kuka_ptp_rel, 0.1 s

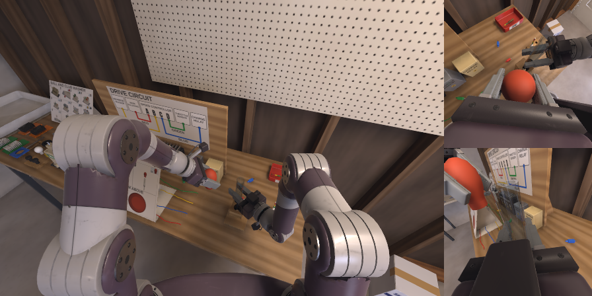R joints 0 29 59 102 -38 -90 -7, 456 -54 231, 78 61 -14, 62 -79 0, 32. L joints -3 18 17 113 72 39 51, 453 34 307, 22 -61 -76, -94 -33 0, 55. Torso joints 803. Base. Camera 25 0 882, 72 0 -70, 0 -100 0

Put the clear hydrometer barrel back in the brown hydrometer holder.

R: PTP_REL {A1 0.09, A2 2.61, A3 0.50, A4 -2.35, A5 -0.10, A6 -0.59, A7 -0.48}
R: GRIP(0.0)
L: GRIP(45.7)
